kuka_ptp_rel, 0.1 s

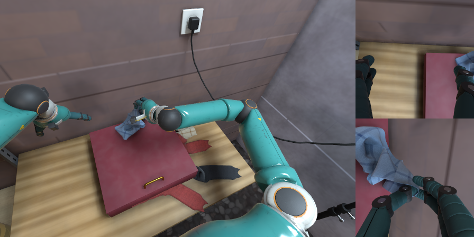R joints 111 55 -60 117 37 -86 75, 636 -49 931, 84 13 -53, 52 8 85, 0, tips 0 -2 145, 12 5 148, -12 4 147. L joints -26 147 71 85 -78 67 -46, 642 216 955, 47 -3 -88, -5 -100 0, 126, tips 0 76 146, 12 -74 147, -12 -74 147. Torso joints 305. Base. Camera 148 86 1447, 55 -37 -75, -47 -88 8

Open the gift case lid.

R: PTP_REL {A1 -0.19, A2 -0.05, A3 -0.08, A4 -0.03, A5 -0.25, A6 0.10, A7 0.03}
L: PTP_REL {A1 0.04, A2 -0.10, A3 0.01, A4 0.08, A5 -0.01, A6 0.01, A7 -0.01}
